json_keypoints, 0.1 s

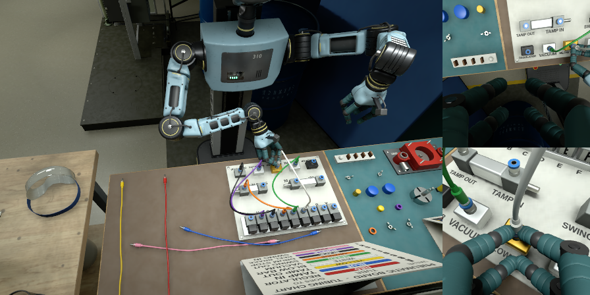R 422 70 907, 59 35 -73, 49 -87 -2, 2, tips 20 -9 130, 19 9 130, -19 5 130, -19 -5 130. L 452 268 1180, -6 1 -100, -15 -99 0, 18, tips 19 17 131, 19 -17 131, -19 -16 131, -19 17 131. Base. Camera 929 -249 1786, -56 11 -82, 16 99 3
{"right": {"points": [351.2, 27.6, 994.3, 416.9, 78.9, 907.2, 427.4, 60.2, 906.8], "thumb": [19.6, -8.8, 129.6], "index": [18.6, 8.9, 129.5], "middle": [-18.6, 4.6, 129.7], "ring": [-18.6, -5.0, 129.6]}, "left": {"points": [458.2, 266.9, 1300.0, 448.7, 249.1, 1180.2, 454.3, 286.7, 1180.2], "thumb": [18.7, 16.8, 131.1], "index": [18.6, -17.3, 131.0], "middle": [-18.6, -16.4, 131.1], "ring": [-18.6, 16.8, 131.2]}, "base": [0.0, 0.0, 0.000]}

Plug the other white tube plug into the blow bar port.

{"right": {"points": [355.2, 29.9, 999.2, 420.2, 79.9, 911.1, 430.0, 62.5, 910.7], "thumb": [18.9, 13.3, 116.3], "index": [18.6, -24.5, 106.6], "middle": [-18.6, -26.4, 106.7], "ring": [-18.6, 26.0, 106.6]}, "left": {"points": [460.2, 268.0, 1299.2, 450.6, 250.2, 1179.4, 456.2, 287.7, 1179.4], "index": [18.6, -17.4, 131.0], "middle": [-18.6, -16.8, 131.2], "ring": [-18.6, 17.2, 131.3]}, "base": [0.2, -0.1, 0.000]}
